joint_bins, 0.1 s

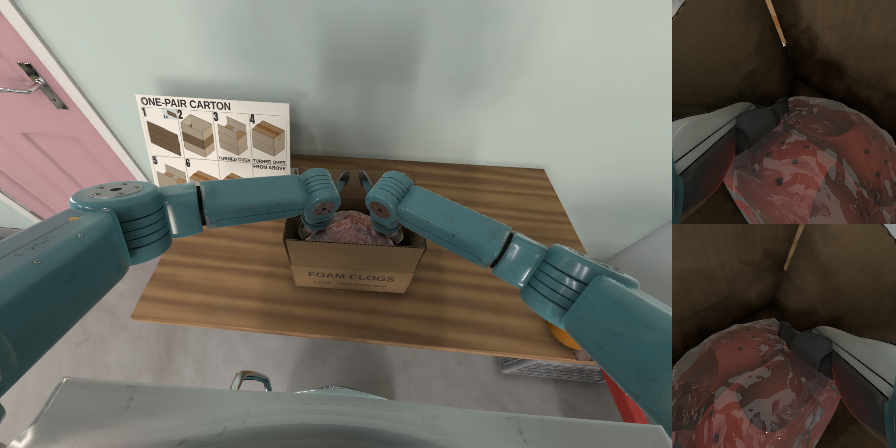R joints 52 14 -70 78 43 -88 136, 471 -46 879, -4 53 -85, 22 -82 -53, 0, tips 60 94 82, 24 85 123, 5 60 123. L joints 65 15 -91 77 57 -78 145, 470 41 877, -4 -52 -85, -22 -83 52, 0, tips 59 -95 82, 26 -99 122, 5 -61 123. Torso joints 415. Base. Head 4 54. Camera 109 5 1462, 59 4 -81, 7 -100 0

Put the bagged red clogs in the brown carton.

128 128 128 128 128 128 128 0 128 128 128 128 128 128 128 128 128 128 128 128 128 128 128 128 0 128 128 128 128 128 128 128 128 128 128 128 128 128 128 128
